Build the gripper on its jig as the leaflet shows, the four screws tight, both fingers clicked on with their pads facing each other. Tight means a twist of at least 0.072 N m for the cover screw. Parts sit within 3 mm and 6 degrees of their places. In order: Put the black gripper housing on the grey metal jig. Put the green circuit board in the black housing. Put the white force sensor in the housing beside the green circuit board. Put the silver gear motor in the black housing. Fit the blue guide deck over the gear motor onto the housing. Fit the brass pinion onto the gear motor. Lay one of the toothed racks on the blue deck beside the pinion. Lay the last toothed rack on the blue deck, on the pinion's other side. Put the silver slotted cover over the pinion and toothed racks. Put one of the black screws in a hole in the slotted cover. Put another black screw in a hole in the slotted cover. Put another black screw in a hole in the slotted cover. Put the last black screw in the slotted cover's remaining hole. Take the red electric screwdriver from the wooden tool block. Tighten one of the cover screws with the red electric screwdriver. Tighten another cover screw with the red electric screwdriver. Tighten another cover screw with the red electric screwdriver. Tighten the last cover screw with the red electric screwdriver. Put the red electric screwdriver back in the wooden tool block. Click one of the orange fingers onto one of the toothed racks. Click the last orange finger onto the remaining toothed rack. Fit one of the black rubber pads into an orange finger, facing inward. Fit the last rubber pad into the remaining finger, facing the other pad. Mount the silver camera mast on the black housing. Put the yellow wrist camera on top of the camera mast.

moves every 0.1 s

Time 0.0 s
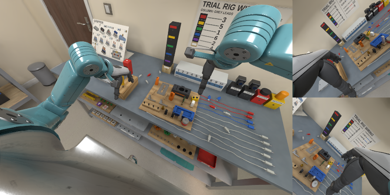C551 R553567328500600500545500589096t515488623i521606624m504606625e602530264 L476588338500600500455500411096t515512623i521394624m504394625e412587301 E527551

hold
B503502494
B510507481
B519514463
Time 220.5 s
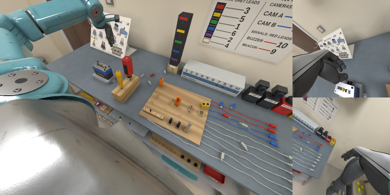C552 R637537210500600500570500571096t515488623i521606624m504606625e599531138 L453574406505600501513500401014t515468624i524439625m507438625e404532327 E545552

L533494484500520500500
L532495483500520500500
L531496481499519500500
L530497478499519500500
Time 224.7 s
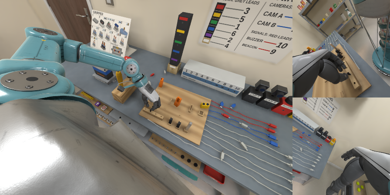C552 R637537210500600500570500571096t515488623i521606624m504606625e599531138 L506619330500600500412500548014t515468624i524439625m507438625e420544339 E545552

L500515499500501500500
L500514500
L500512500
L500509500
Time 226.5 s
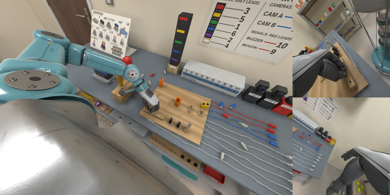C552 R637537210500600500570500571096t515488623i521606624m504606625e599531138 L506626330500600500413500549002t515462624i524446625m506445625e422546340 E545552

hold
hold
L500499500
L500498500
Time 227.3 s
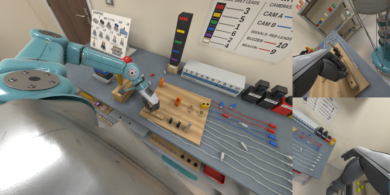C552 R637537210500600500570500571096t515488623i521606624m504606625e599531138 L506623330500600500413500549002t515462624i524446625m506445625e421546339 E545552

L500490500
L500488500
L500484500
L500479501
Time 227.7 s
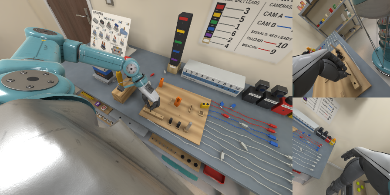C552 R637537210500600500570500571096t515488623i521606624m504606625e599531138 L506617330500600500413500549002t515462624i524446625m506445625e420544339 E545552

L499471502500497500500
L499463504499491501500
L497456506499487502500
L496453509499484502500
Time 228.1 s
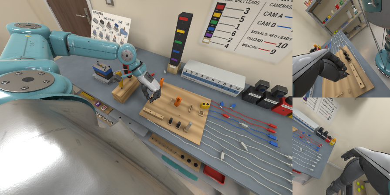C552 R637537210500600500570500571096t515488623i521606624m504606625e599531138 L505600332499600499407499536002t515462624i524446625m506445625e415539336 E545552

L494452514500483502500
L492454519499483502500
L489457524499483502500
L487461528499482502500
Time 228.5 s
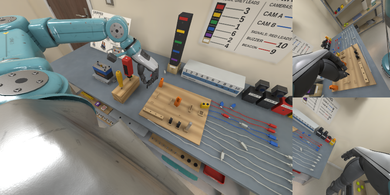C552 R637538210500600500570500571096t515488623i521606624m504606625e599531138 L501583339497600498401497515002t515462624i524446625m506445625e410534332 E545552

L485465533499482502500
L483470538499483502500
L482476541499483501500
L481481543499483501500
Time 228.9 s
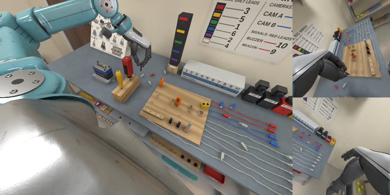C552 R637537210500600500570500571096t515488623i521606624m504606625e599531138 L493569356495600495401495486002t515462624i524446625m506445625e407532330 E545552

L479485545499483502500
L478489545499483502500
L476493544499483502500
L473496543499483502500
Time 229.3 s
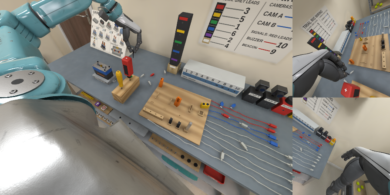C552 R637537210500600500570500571096t515488623i521606624m504606625e599531138 L485565373495600491407492465002t515462624i524446625m506445625e408532330 E545552

L470498542499483501500
L467500540499483501500
L464501537499483501500
L461502533499483501500
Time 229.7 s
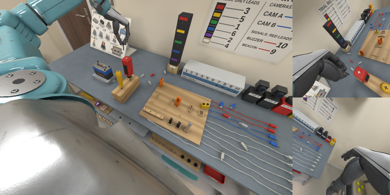C552 R637537210500600500570500571096t515488623i521606624m504606625e599531138 L471565390496599488418490443002t515462624i524446625m506445625e408532330 E545552

L458504530499482501500
L456505527499482501500
L455506523499483501500e495501496
L453508520498483501500e495503495
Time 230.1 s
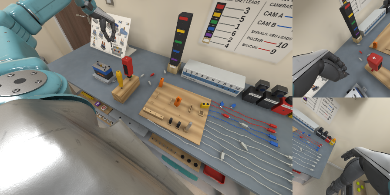C552 R637537210500600500570500571096t515488623i521606624m504606625e599531138 L450567402499599484438487423002t515462624i524446625m506445625e406531329 E545552

L453511517498483501500e494502495
L452513515499483500500e493500494
L453517513499483500500e493499494
L455521512499483500500e495500496
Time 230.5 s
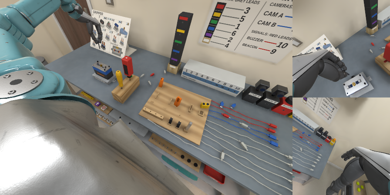C552 R637537210500600500570500571096t515488623i521606624m504606625e600531138 L430573408504598482459485410002t515462624i524446625m506445625e404532327 E545552

L458526511498483500500e498502498
L461531510498483500500
L468534508499484501500
L477535506499485500500
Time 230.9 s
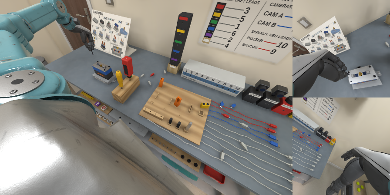C552 R637537210500600500570500571096t515488623i521606624m504606625e599531138 L416585412508598481479483404002t515462624i524446625m506445625e404533326 E545552

L485533504499487500500
L491529502499490500500
L496522501500493500500
L498516501500496500500
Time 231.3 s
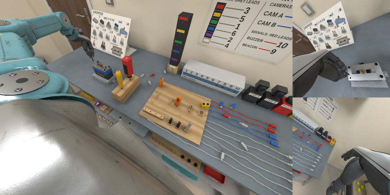C552 R637537210500600500570500571096t515488623i521606624m504606625e599531138 L412598413512597481495481402002t515462624i524446625m506445625e405534327 E545552

L499510500
L500505500
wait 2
L500500500
hold
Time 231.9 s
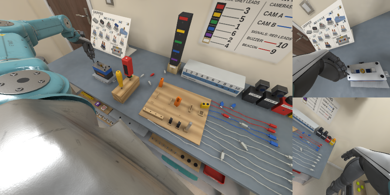C552 R637537210500600500570500571096t515488623i521606624m504606625e599531138 L412600413512597481496481402002t515462624i524446625m506445625e405535328 E545552

hold
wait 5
L497503497501499499500
L495505495501499498500
L495505495500499497500
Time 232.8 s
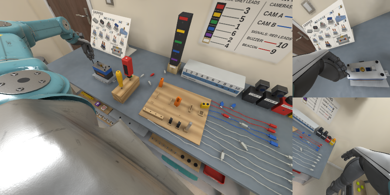C552 R637537210500600500570500571096t515488623i521606624m504606625e599531138 L411601412514597482496482402002t515462624i524446625m506445625e404534327 E545552

L497504496
L498503498
L499503500
L499503501
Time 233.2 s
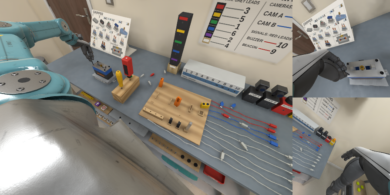C552 R637537210500600500570500571096t515488623i521606624m504606625e599531138 L410602411515597482496482402002t515462624i524446625m506445625e404534326 E545552

L499502501
L499502501
L499502501
L500503501
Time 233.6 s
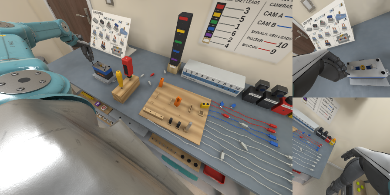C552 R637537210500600500570500571096t515488623i521606624m504606625e599531138 L409603411515597482496482402002t515462624i524446625m506445625e404535327 E545552

L500503501
hold
hold
hold
L501500499502500502500
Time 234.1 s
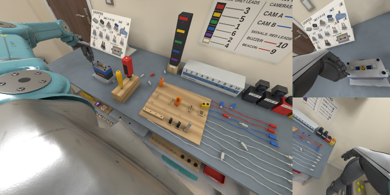C552 R637537210500600500570500571096t515488623i521606624m504606625e599531138 L409604411515597482496482402002t515462624i524446625m506445625e405535328 E545552

L502501499504500503500
hold
L500501499
L500502500
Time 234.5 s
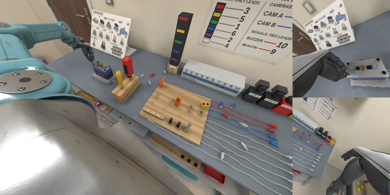C552 R637537210500600500570500571096t515488623i521606624m504606625e599531138 L410604411513598485497485401002t515462624i524446625m506445625e403534326 E545552

L500503500
hold
hold
hold
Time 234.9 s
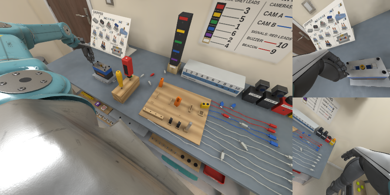C552 R637537210500600500570500571096t515488623i521606624m504606625e599531138 L410605411513598485497485401002t515462624i524446625m506445625e403534326 E545552

L501501497506500503500
L502501494512500506500
L503501492513500505500e483492479
L503503494511500504500
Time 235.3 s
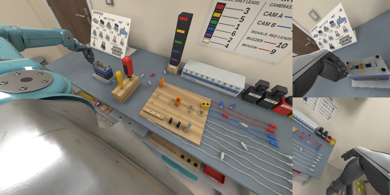C552 R637538210500600500570500571096t515488623i521606624m504606625e599531138 L410606410506600500498500400001t515462624i524446625m506445625e398532320 E545552

L503506497
L501508499
L501508500
L500508500
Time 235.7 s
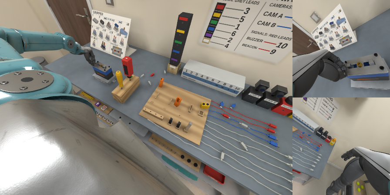C552 R637538210500600500570500571096t515488623i521606624m504606625e599531138 L411609409505600503498503400001t515462624i524446625m506445625e397532319 E545552

L500505500
L499502500
hold
hold
E502499
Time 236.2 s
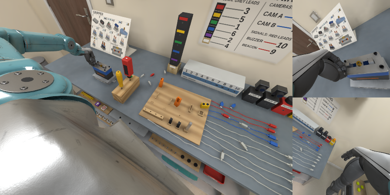C552 R637538210500600500570500571096t515488623i521606624m504606625e599531138 L411610409505600503498503400001t515462624i524446625m506445625e398532319 E545552

E517488
E540470
E559455
E560455
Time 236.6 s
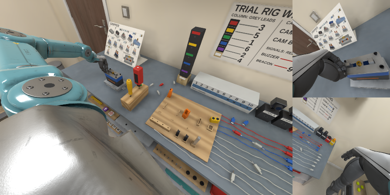C548 R635539196500600500577500564096t515488623i521606624m504606625e590533128 L428612416505600502488503401001t515462624i524446625m506445625e407533328 E551548

E541469
hold
hold
hold
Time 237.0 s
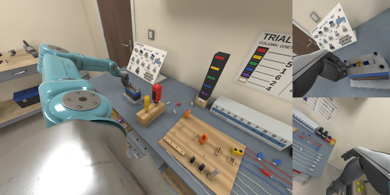C541 R627542171500600500587500549096t515488623i521606624m504606625e570535112 L462614424505600501471503404001t515462624i524446625m506445625e425536341 E561540

hold
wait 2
Lt499499500m500501500
Lt500499500i500501500m500501500
Lt500501500i500499500m500499500
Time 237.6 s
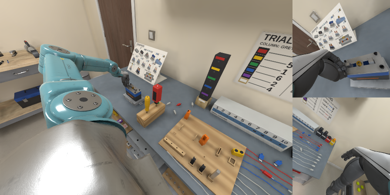C540 R627542171500600500587500549096t515488623i521606624m504606625e570535112 L462614424505600501471503404002t515462625i524446625m506445625e425536341 E561540

Lt500501500i500498500m500498500
Lt500502500i500497500m500497500
Lt500503500i500497500m500497500
Lt500504500i500495500m500496500
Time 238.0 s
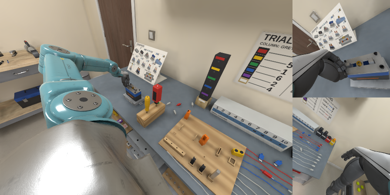C540 R627542171500600500587500549096t515488623i521606624m504606625e570535112 L462614424505600501470503404007t515464625i524443625m506442625e425536341 E561540

hold
Lm500497500
hold
L500499500
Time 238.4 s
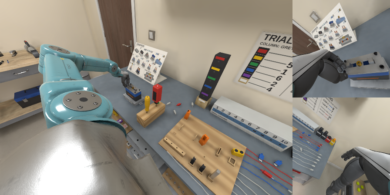C540 R627542171500600500587500549096t515488623i521606624m504606625e570535112 L462614424505600501470503404013t515467625i524439625m506439625e425536341 E561540

L500495500t500501500
L500492500
L500494500
L501497500
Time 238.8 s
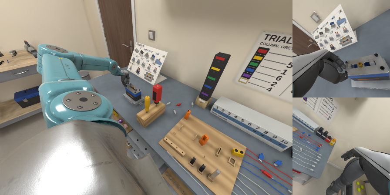C540 R627542171500600500587500549096t515488623i521606624m504606625e570535112 L462612424505600501471503404014t515468625i524439625m506438625e425535340 E561540

L501499500
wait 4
Li500499500
Lt500506501i500492502m500497501
Lt500520503i500477503m500485503
Lt500534501i499466501m499475503
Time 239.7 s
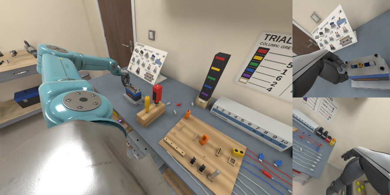C540 R627542171500600500587500549096t515488623i521606624m504606625e570535112 L462612424505600501471503404027t515474626i524430628m506434627e425535340 E561540

Lt501537498i497467498m498463500
Lt501527496i497477496m498473499
Lm499480497
hold
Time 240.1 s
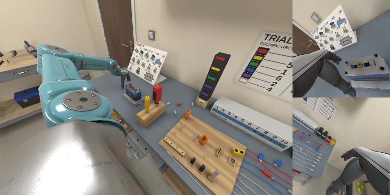C540 R627542171500600500587500549096t515488623i521606624m504606625e570535112 L463612424505600501470503404096t516511624i521396625m504398627e425535340 E561540

hold
L501489499t499497501i500506501m500502499
L502478498500501500500t499491501i500512501m500509499
L505471495500504500500t500485501i500514501m500511500
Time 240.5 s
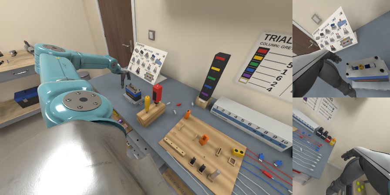C540 R626542171500600500587500549096t515488623i521606624m504606625e570535112 L463607424505600501470503405094t515509624i521401625m505398625e423534339 E561540

L508470493500508500500t500487500i500512500m500512500
L510473491500513500500t500489500i500511500m500513500
L512479490500517500500t500494500i500504500m500512500
L513483490500519500500t500493500i500504500m500505500
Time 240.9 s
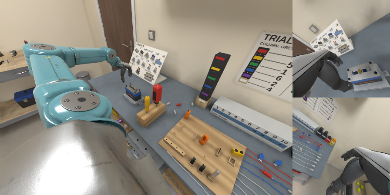C540 R627542171500600500587500549096t515488623i521606624m504606625e570535112 L467596420505600501454503411065t515494624i521415626m505414625e420533336 E561540

L514485489500520501500t500495500i500503500m500505500
L515487487500520501500t500493500i500505500m500501500
L516489487500519500500t500499500i500501500m500502500
L517490487500519500500t500495500i500504500m500502500
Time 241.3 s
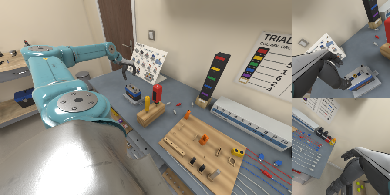C540 R627542171500600500587500549096t515488623i521606624m504606625e570535112 L472591416504600500433503426055t515488624i521419626m505417625e420534336 E561540

L517491486499520501500t500501500i500499500m500501500
L517492485499520501500
L517493486500519500500
L518494486500519500500
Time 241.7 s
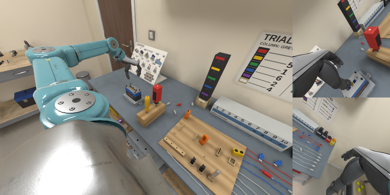C540 R627542171500600500587500549096t515488623i521606624m504606625e570535112 L481587409503600499413502451055t515488624i521418626m505418625e422536338 E561540

L518494485500520500500
L518493485500520500500
L518493485500519500500
L517494486500519501500
